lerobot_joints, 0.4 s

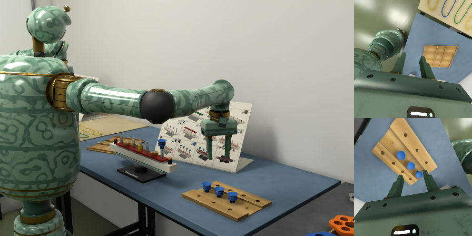R joints 89 76 -84 90 -126 109 -85, 446 -495 165, 0 1 -100, -90 44 1, 51. L joints 151 86 -119 137 160 -131 21, 283 345 289, -1 -1 -100, 98 18 -1, 37. Torso joints 357. Base. Camera -465 -1359 586, 63 74 -23, 76 -65 -1
{"right_j1.pos": 89.1, "right_j2.pos": 76.2, "right_j3.pos": -83.8, "right_j4.pos": 90.3, "right_j5.pos": -126.1, "right_j6.pos": 108.8, "right_j7.pos": -84.8, "right_grip.pos": 46, "left_j1.pos": 150.6, "left_j2.pos": 86.1, "left_j3.pos": -119.2, "left_j4.pos": 137.4, "left_j5.pos": 159.8, "left_j6.pos": -131.5, "left_j7.pos": 21.4, "left_grip.pos": 34, "t1.pos": 356.6, "forward.pos": 0.0, "left.pos": 0.0, "turn_left.pos": 0.0}

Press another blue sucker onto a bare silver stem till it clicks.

{"right_j1.pos": 80.7, "right_j2.pos": 73.2, "right_j3.pos": -84.5, "right_j4.pos": 75.4, "right_j5.pos": -121.0, "right_j6.pos": 95.6, "right_j7.pos": -90.6, "right_grip.pos": 46, "left_j1.pos": 150.6, "left_j2.pos": 86.1, "left_j3.pos": -119.2, "left_j4.pos": 137.4, "left_j5.pos": 159.8, "left_j6.pos": -131.5, "left_j7.pos": 21.5, "left_grip.pos": 34, "t1.pos": 356.6, "forward.pos": 0.0, "left.pos": 0.0, "turn_left.pos": 0.0}
